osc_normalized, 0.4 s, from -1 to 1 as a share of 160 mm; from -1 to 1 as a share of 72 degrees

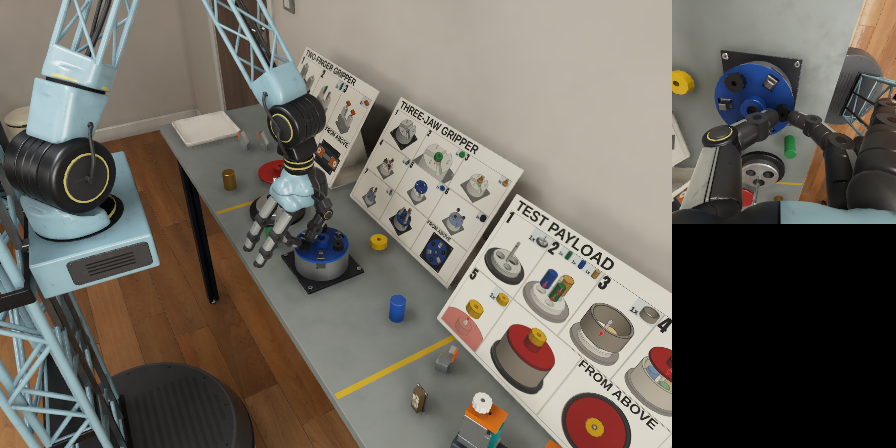R 470 -126 103, 0 0 -100, -99 -11 0, 11, tips 0 -19 175, 30 118 163, 0 15 177, -30 113 166. Camera 153 -910 784, 36 71 -61, 89 -45 0

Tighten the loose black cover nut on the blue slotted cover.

[0.004, -0.007, 0.001, 0.000, -0.001, -0.127, 1.00, 0.000, 0.000, 0.000, 0.000, 0.000, 0.000, 0.000, 0.000, 0.000, 0.000, 0.000, 0.000]
